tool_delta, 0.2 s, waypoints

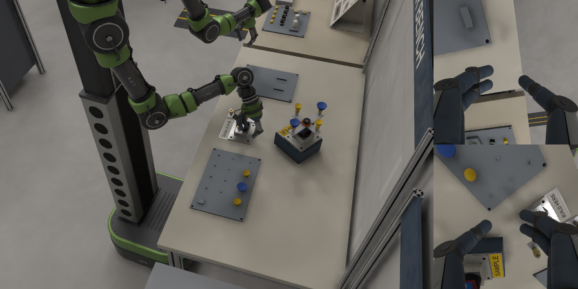R 135 1211 1100, -3 100 0, -65 -2 76, 40, tips 0 -29 145, 12 28 147, -12 28 147. L 151 1253 1748, -1 100 0, -84 -1 55, 36, tips 0 27 145, 12 -26 147, -12 -26 146. Base. Camera 1374, 1 76 65, 100 -1 0

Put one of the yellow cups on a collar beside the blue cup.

R538453540501500498499t500501499i500500500m500500500 L500501500500500500499t500500500i500500500m500500500 B500500500
